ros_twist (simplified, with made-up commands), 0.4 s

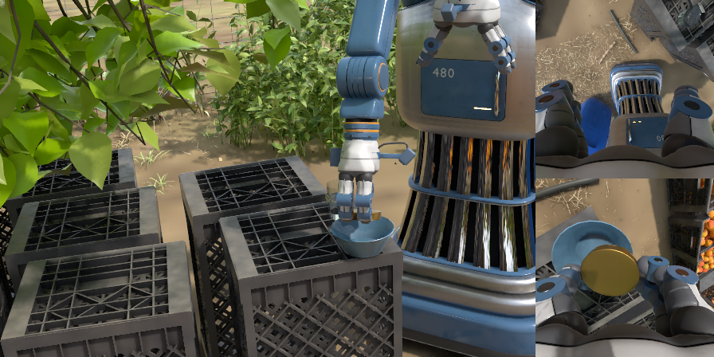R 653 -22 556, 31 8 -95, 91 24 32, 62, tips 0 -61 115, 16 23 117, -15 23 117. L 440 84 768, 0 0 -100, 0 -100 0, 115, tips 0 72 116, 15 -71 117, -15 -71 117. Camera 1613 442 1053, -77 -52 -38, -53 85 -8

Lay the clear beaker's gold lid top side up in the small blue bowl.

right_twist: {linear: {x: -0.001, y: 0.001, z: -0.059}, angular: {x: 0.00, y: 0.00, z: 0.00}}
right_gripper: {position: 0.047}
right_thumb: {thumb_x: 0.000, thumb_y: 0.000, thumb_z: 0.000}
right_index: {index_x: 0.000, index_y: 0.000, index_z: 0.000}
right_middle: {middle_x: 0.000, middle_y: 0.000, middle_z: 0.000}
left_twist: {linear: {x: 0.000, y: 0.000, z: 0.000}, angular: {x: 0.00, y: 0.00, z: 0.00}}
left_gripper: {position: 0.115}
left_thumb: {thumb_x: 0.000, thumb_y: 0.000, thumb_z: 0.000}
left_index: {index_x: 0.000, index_y: 0.000, index_z: 0.000}
left_middle: {middle_x: 0.000, middle_y: 0.000, middle_z: 0.000}
